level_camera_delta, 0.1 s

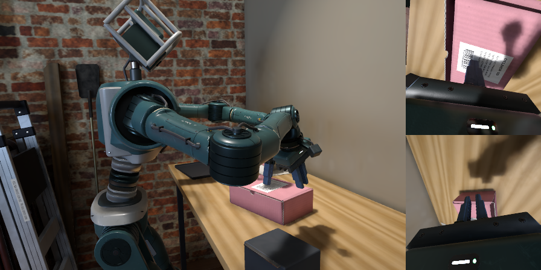R 276 258 757, 31 92 23, -75 39 -54, 12. L 213 307 921, -17 98 -12, 79 21 57, 0. Base. Camera 404, -1 14 99, 100 4 0

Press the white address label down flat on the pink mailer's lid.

R500500500500500500500 L486499491 B500500500
